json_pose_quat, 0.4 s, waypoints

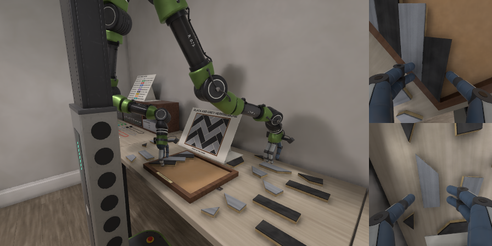R 619 -376 864, -1 0 -100, -100 3 1, 60, tips 0 -39 145, 12 39 146, -12 39 146. L 206 16 841, 16 16 -97, -68 -70 -23, 59, tips 0 39 145, 12 -38 146, -12 -37 146. Base. Camera -252 -744 1235, 61 77 -21, 78 -62 -1
{"right": {"position": [0.619, -0.376, 0.864], "rotation": [0.001, 0.695, -0.719, -0.004], "gripper": 0.060, "thumb": [0.000, -0.039, 0.145], "index": [0.012, 0.039, 0.146], "middle": [-0.012, 0.039, 0.146]}, "left": {"position": [0.206, 0.016, 0.841], "rotation": [0.106, -0.921, 0.372, -0.044], "gripper": 0.059, "thumb": [0.000, 0.039, 0.145], "index": [0.012, -0.038, 0.146], "middle": [-0.012, -0.037, 0.146]}, "base": [0.000, 0.000, 0.000]}

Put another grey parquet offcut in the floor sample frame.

{"right": {"thumb": [0.000, -0.038, 0.145], "middle": [-0.012, 0.038, 0.146]}, "left": {"position": [0.220, 0.033, 0.859], "rotation": [0.055, -0.931, 0.361, -0.020], "gripper": 0.060, "thumb": [0.000, 0.039, 0.146], "middle": [-0.012, -0.038, 0.146]}}
